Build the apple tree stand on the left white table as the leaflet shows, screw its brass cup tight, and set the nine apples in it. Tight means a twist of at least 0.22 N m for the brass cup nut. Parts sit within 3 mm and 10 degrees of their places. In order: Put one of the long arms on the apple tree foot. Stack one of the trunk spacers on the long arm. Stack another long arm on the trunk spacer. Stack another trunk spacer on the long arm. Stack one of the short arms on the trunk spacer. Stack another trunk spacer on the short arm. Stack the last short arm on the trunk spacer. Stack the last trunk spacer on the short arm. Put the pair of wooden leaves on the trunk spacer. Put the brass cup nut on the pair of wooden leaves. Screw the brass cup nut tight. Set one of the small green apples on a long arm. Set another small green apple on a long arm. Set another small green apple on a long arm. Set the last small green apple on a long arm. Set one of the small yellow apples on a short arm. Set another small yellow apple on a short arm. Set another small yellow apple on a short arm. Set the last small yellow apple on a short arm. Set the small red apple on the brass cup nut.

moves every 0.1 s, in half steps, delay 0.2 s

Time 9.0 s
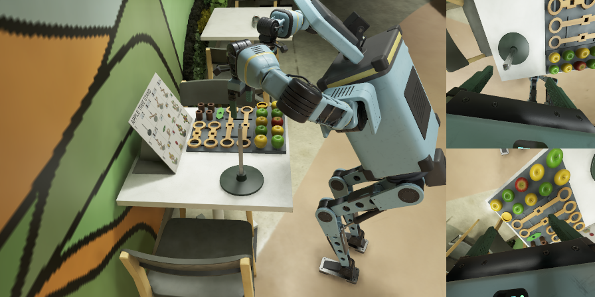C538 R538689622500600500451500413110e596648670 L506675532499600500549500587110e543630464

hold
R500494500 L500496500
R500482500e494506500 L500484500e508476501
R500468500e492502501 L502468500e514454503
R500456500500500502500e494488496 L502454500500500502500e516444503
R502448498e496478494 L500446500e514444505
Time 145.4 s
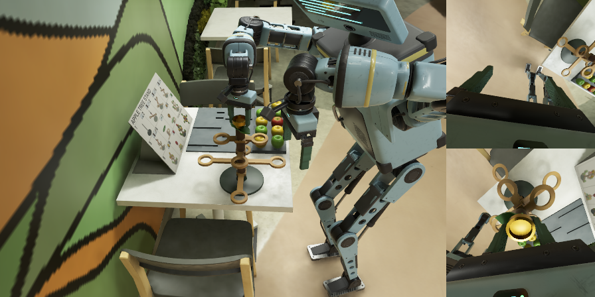C538 R503685522500600500425500566053e517629598 L535646429499600500481500598110e610593408

R502498504502606500500
R502498504500606500500e504480498
R502498502500608500500
R502498502500608500500
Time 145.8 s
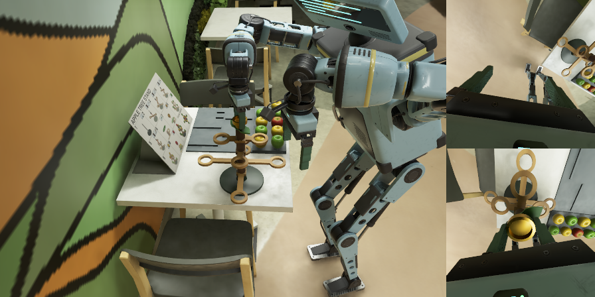C538 R503685522500600500497500600053e518627598 L535646430499600500481500598110e610594408

R502498502500608500500
R502498502500608500500
R502498502500584500500
R502498502500540500500
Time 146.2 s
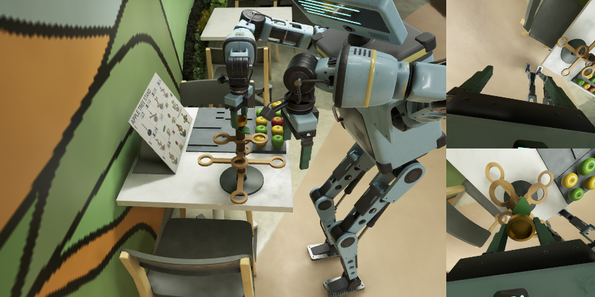C538 R503685522500600500564500577053e519624597 L535646430499600500481500598110e610594408

hold
hold
R502498502500498500511
hold
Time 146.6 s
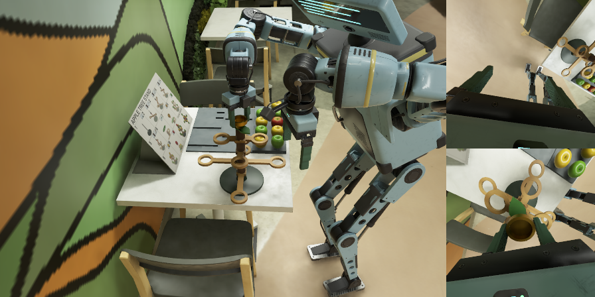C538 R503685522500600500583500555053e519623597 L535646430499600500481500598110e610594408

hold
hold
R500500500500492500500
R500500500500458500500
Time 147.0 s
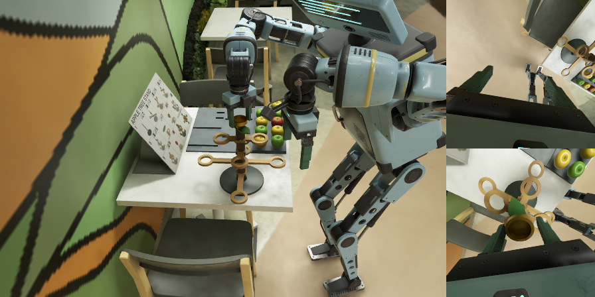C538 R503684523500600500583500556064e519623597 L535646430499600500481500598110e610594408

R500500500500420498500e498506498
R500500498500402498500
R500502498500398500500
R500502500500398500500
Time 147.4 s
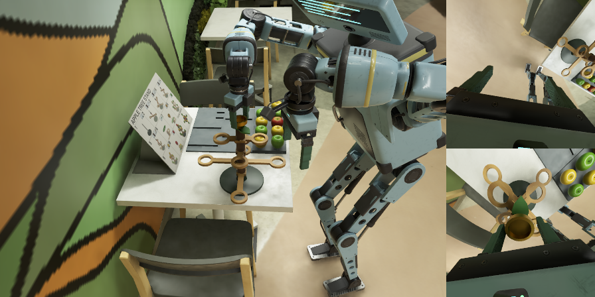C538 R503684523500600500544500590064e519624597 L535646430499600500481500598110e610594408

R500500500500398500500
R500500500500400500500
R500500500498400500500
R500500500498398500500
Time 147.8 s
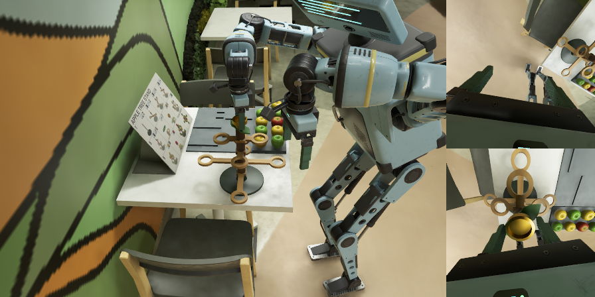C538 R503685523500600500469500595064e518628597 L535646430499600500481500598110e610594408

R500500500500398500500e498508498
R500500500500400500500
R500500500500400500500
R500500500500398500500
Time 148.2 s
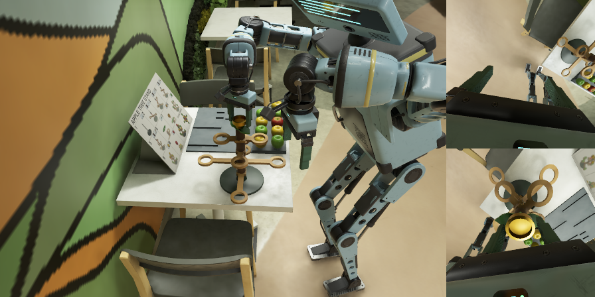C538 R503685523500600500416500554064e517630598 L535646430499600500481500598110e610594408

R500500500500398500500
R500500500500400500500e500504500
R500500500500400500500
R500500500500398498500
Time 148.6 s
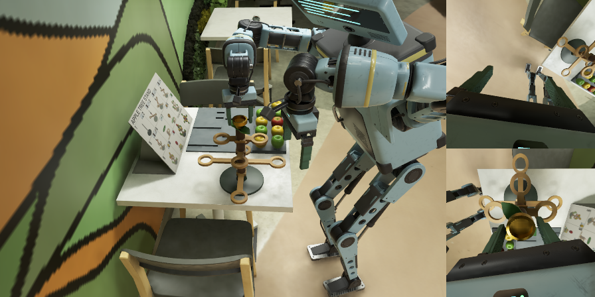C538 R503685523500600500405500470064e517633598 L535646430499600500481500598110e610594408

R500502500500398498500
R500500498500400500500
R500500500500400500500
R500498500500398500500
